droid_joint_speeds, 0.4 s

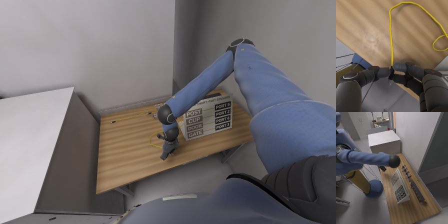R joints 91 29 -123 137 -66 -26 -117, 440 -114 101, 6 2 -100, 64 -77 2, 4, tips 0 -15 158, 15 11 159, -15 13 159. Torso joints 885. Base. Head -15 48. Camera 133 -25 849, 64 -17 -75, -26 -97 0

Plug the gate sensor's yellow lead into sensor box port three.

[0.13, -0.01, 0.09, -0.01, -0.04, 0.06, 1.14, 1.00, 0.000, 0.000, 0.000, 0.000, 0.000, 0.000, 0.000, 0.000, 0.000, -0.015, 0.000, 0.000, 0.000, 0.00, 0.00]
